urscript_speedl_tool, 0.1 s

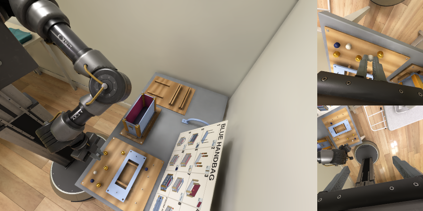R -400 219 3, 0 100 0, -53 0 -85, 110. L -261 688 194, 29 95 -13, 31 4 95, 14. Camera 735, 2 82 57, 100 -2 0

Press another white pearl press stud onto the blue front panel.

speedl(in_tool([0.000, 0.000, 0.000, 0.00, 0.00, 0.00]), a=5) # right
rq_move(0) # right
speedl(in_tool([-0.003, 0.165, -0.072, -0.34, 0.89, -1.78]), a=5) # left
rq_move(255) # left
